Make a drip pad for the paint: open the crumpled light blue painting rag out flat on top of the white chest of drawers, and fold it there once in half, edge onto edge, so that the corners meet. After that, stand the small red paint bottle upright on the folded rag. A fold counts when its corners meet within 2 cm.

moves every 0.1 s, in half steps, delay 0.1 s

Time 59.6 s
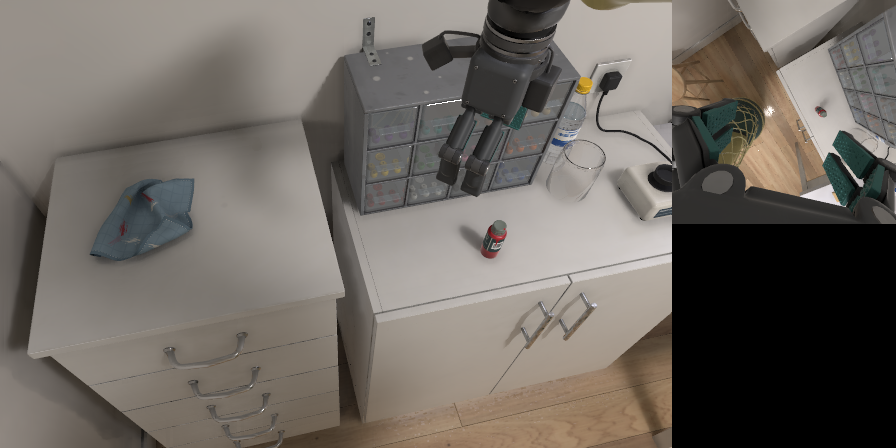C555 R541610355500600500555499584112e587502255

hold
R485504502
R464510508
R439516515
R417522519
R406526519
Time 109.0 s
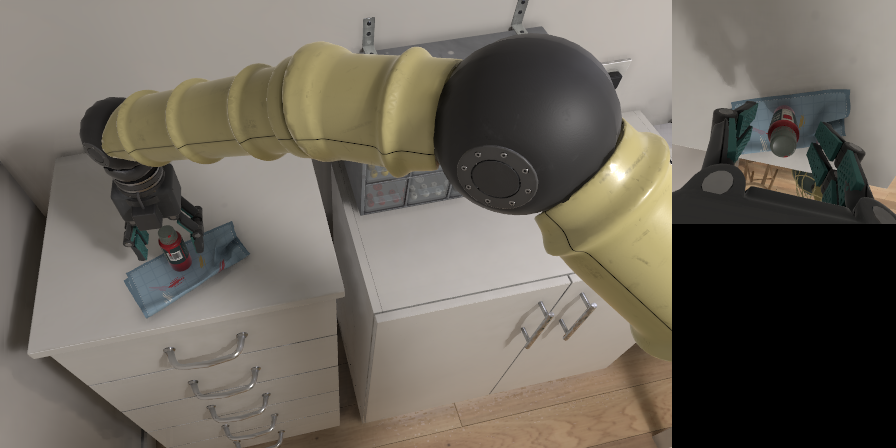C555 R431662363499600501599501516078e530556310

R521424487498500499512
R541430477
R558438468501500498513
R564442463
R559448464500500500507
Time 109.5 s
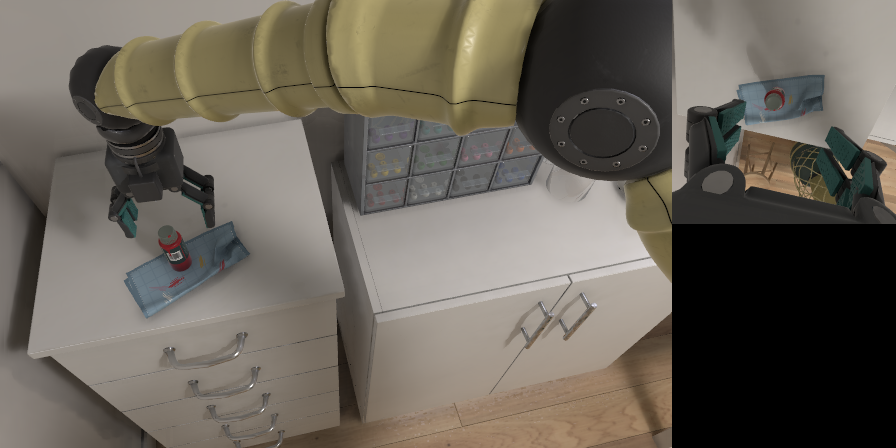C555 R441643357500600501599500516107e542538303

R546460472
R532474483
R517488491499500498500
hold
hold
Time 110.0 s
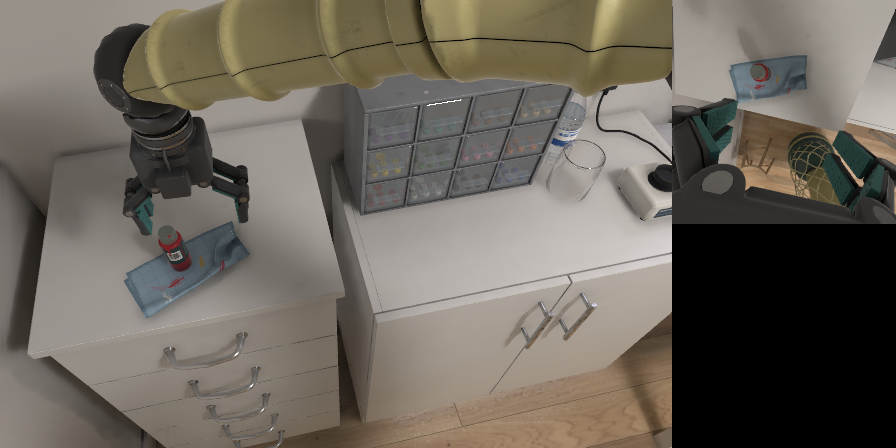C555 R451635352499600501599501516112e549530299

hold
hold
hold
hold
hold
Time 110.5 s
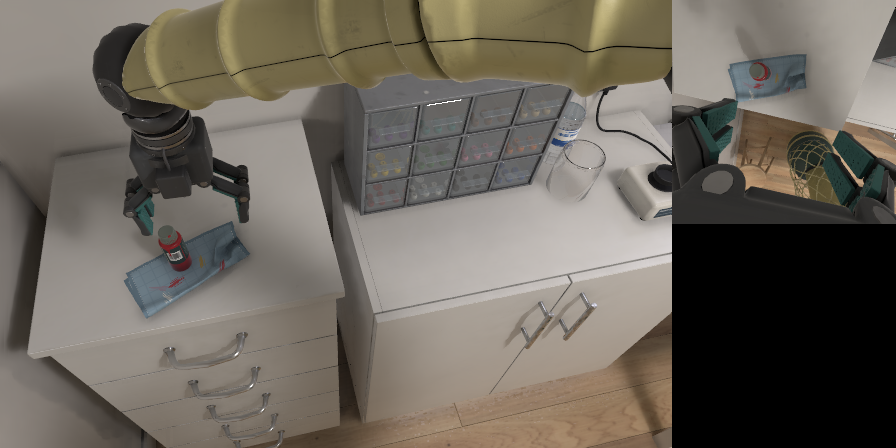C555 R451635352500600500599500516112e549530299

hold
hold
hold
hold
hold
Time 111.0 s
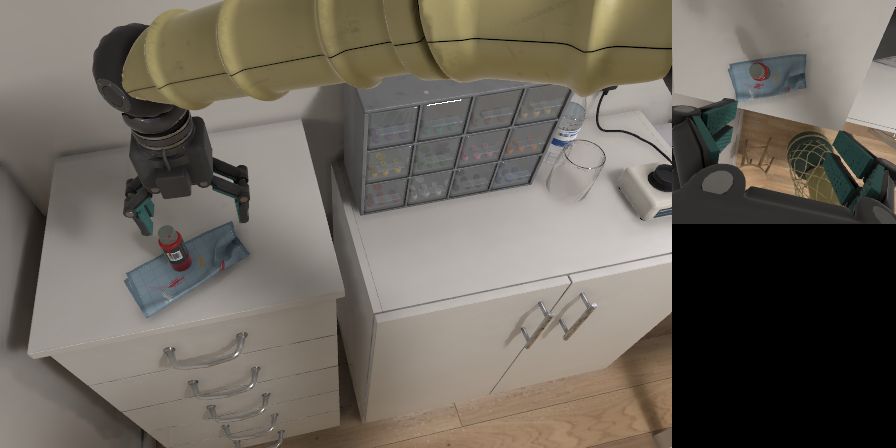C555 R451635352500600500599500516112e549530299

done
